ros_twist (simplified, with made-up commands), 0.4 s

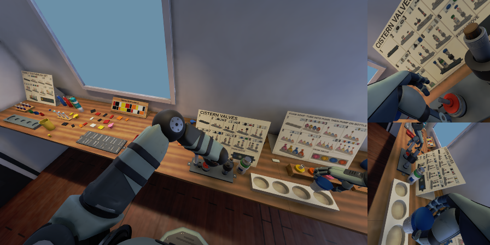R 481 -494 212, -1 0 -100, 65 76 0, 46, tips 13 11 104, 18 69 105, 4 70 105, -11 63 102. L 515 -14 116, -1 0 -100, -98 -21 1, 59, tips 15 2 104, 16 -84 105, 4 -56 100, -8 -34 55. Base. Head 16 44. Camera 134 19 752, 69 20 -70, 28 -96 0

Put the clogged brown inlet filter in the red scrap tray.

right_twist: {linear: {x: 0.000, y: 0.000, z: 0.000}, angular: {x: 0.00, y: 0.00, z: 0.00}}
right_gripper: {position: 0.031}
right_thumb: {thumb_x: 0.000, thumb_y: 0.000, thumb_z: 0.000}
right_index: {index_x: 0.000, index_y: 0.000, index_z: 0.000}
right_middle: {middle_x: 0.000, middle_y: 0.000, middle_z: 0.000}
right_ring: {ring_x: 0.000, ring_y: 0.000, ring_z: 0.000}
left_twist: {linear: {x: 0.000, y: 0.000, z: 0.000}, angular: {x: 0.00, y: 0.00, z: 0.00}}
left_gripper: {position: 0.081}
left_thumb: {thumb_x: -0.006, thumb_y: 0.001, thumb_z: -0.001}
left_index: {index_x: 0.003, index_y: -0.003, index_z: -0.001}
left_middle: {middle_x: 0.002, middle_y: -0.022, middle_z: -0.002}
left_ring: {ring_x: 0.000, ring_y: 0.000, ring_z: 0.000}
cmd_vel: {linear: {x: 0.000, y: 0.000}, angular: {z: 0.000}}
head: {pan: 0.00, tilt: 0.00}
